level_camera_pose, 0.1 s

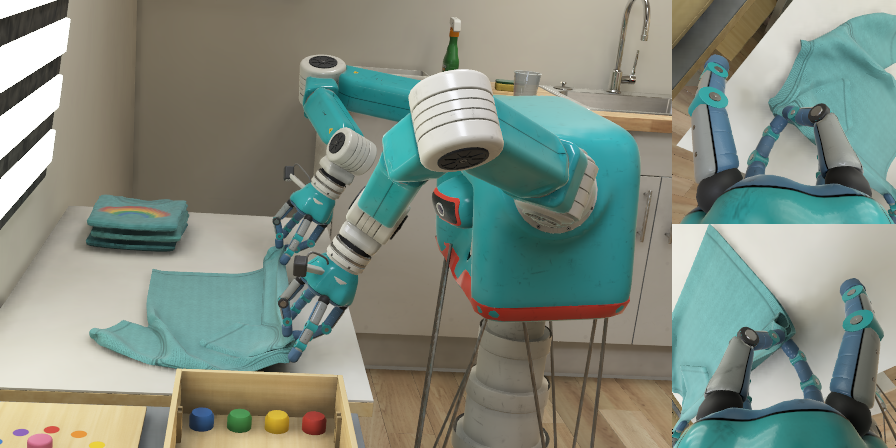R -51 537 1692, -50 86 -3, 86 51 6, 0, tips 0 -8 121, 75 0 121, 0 5 119, -75 0 122. L -17 537 1286, -49 87 -4, -87 -49 -6, 0, tips 0 7 121, 75 0 122, 0 -4 119, -75 0 122. Base. Camera 1343, 2 28 96, 100 -8 0
R487634673450586497586551506000t500500500i500500500m500500500r500500500 L496634572451587496413451494000t500500500i500500500m500500500r500500500 B500500500

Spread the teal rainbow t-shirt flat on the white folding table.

R490638673454589498589546506000t500523482m500471473 L499638572455589496411455494000t500477481i501500500m500529472
